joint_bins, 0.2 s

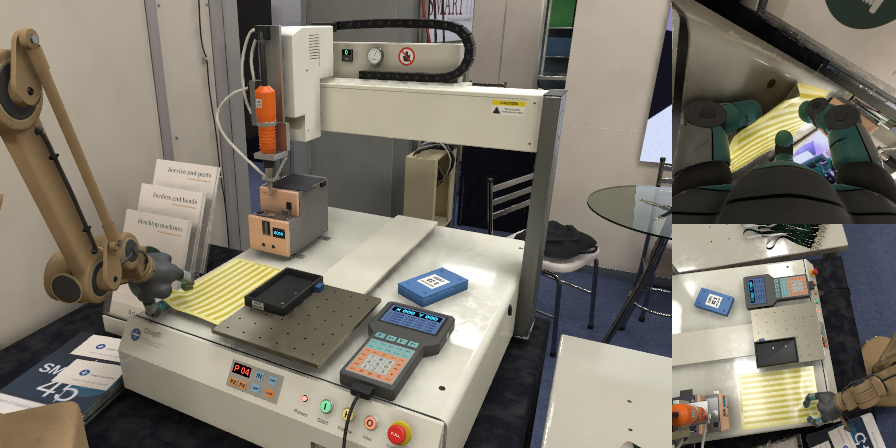R joints -63 38 161 -10 45 22, 324 511 42, 43 57 -70, 53 47 71, 41, tips 0 -36 115, 25 14 119, -24 14 119. Torso joints 178. Camera 324 -603 595, 30 88 -36, 95 -33 -1

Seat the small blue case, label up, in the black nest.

126 121 130 126 128 130 111 128 127 130 133 130 128 124 130 128 128
